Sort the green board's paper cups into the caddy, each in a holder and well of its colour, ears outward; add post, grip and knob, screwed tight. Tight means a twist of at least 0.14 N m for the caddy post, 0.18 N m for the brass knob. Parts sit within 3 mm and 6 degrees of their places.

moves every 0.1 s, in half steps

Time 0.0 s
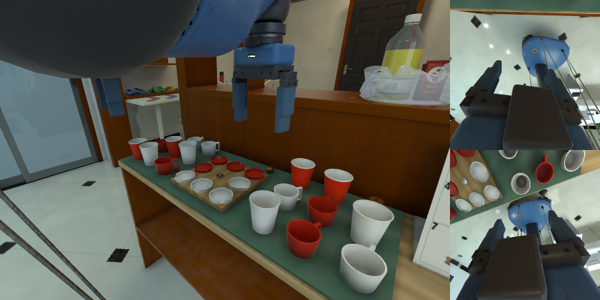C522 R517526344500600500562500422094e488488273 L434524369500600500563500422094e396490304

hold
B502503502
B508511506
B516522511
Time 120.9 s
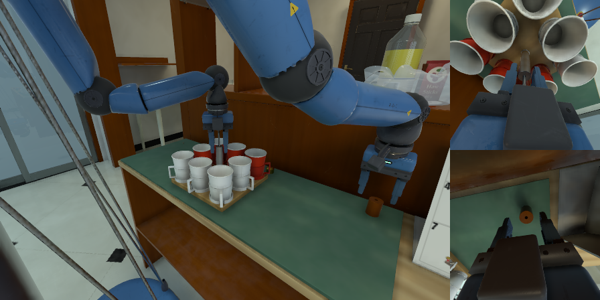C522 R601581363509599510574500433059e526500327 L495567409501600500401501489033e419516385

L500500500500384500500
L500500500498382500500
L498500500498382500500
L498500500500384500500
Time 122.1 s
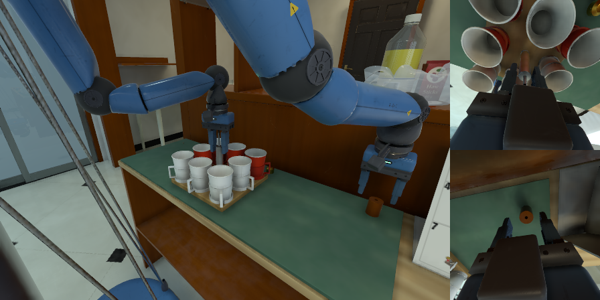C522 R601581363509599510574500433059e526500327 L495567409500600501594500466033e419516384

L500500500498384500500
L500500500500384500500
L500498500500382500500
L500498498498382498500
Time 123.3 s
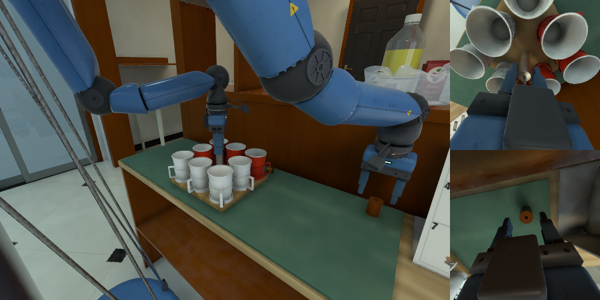C522 R601581363509599510574500433059e526500327 L495567409500600500508500600033e419516385

L498500500502612500500
L498500500500616500500
L500500500500618500500
L500500498500618500500
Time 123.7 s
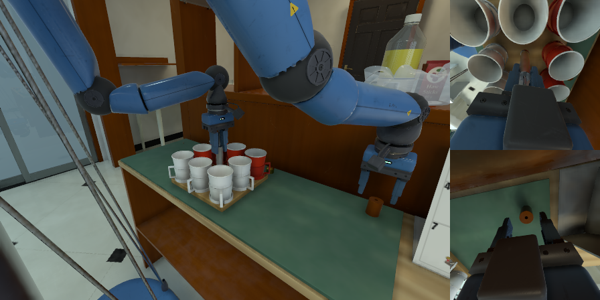C522 R601581363509599510575500433059e526500327 L495567409501600500588499548024e419516385

L500500498500618500500
L498500498502616500496
L498500498502616500500
L498500498500618500500
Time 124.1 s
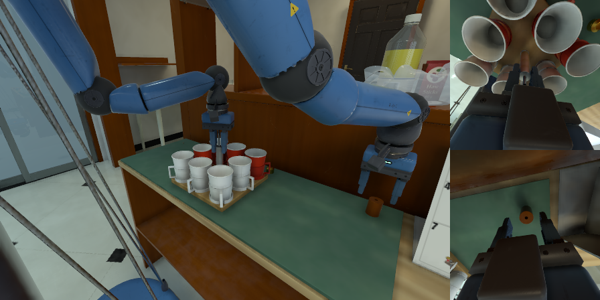C522 R601581363509599509574500433059e526500327 L495567409501600500596499473024e419516385

L498500498500618502500
L498500498500618502500
L498500500500618500500
L498500500502618500500
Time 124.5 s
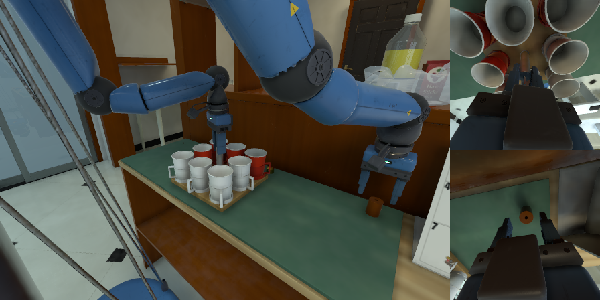C522 R601581363509599510574500433059e526500327 L495567409501600500539500408024e419516385

L498500500502616500500
L498500500502616500500
L498500500502618500500
L498500500502618500500
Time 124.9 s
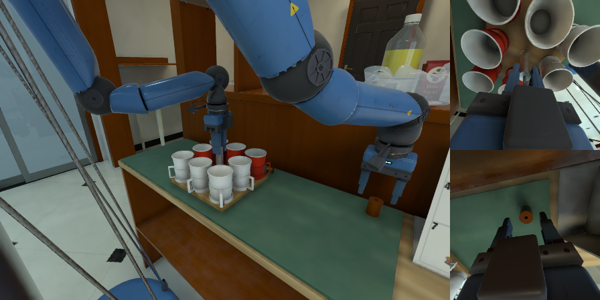C522 R601581363509599510574500433059e526500327 L495567409501600500443500418024e419516385

L498500500502618500500
L498500500502618500500
L498500500502616500500
L498500500502616500500
